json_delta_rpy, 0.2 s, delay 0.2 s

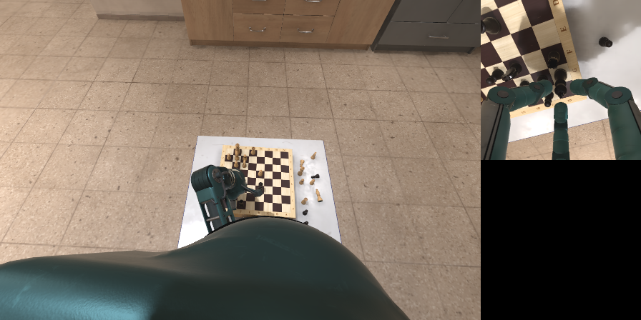R 359 150 516, -1 0 -100, -85 53 1, 26, tips 0 -21 152, 19 11 153, -19 11 153. Camera 94 23 1264, 48 17 -86, 34 -94 0

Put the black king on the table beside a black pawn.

{"arm": {"position": {"x": 0.1, "y": 0.2, "z": -1.0}, "grip": 0.17, "thumb": {"thumb_x": 0.0, "thumb_y": 1.5, "thumb_z": 0.0}, "index": {"index_x": -1.7, "index_y": -0.8, "index_z": 0.0}, "middle": {"middle_x": 2.2, "middle_y": -1.1, "middle_z": -0.1}}}
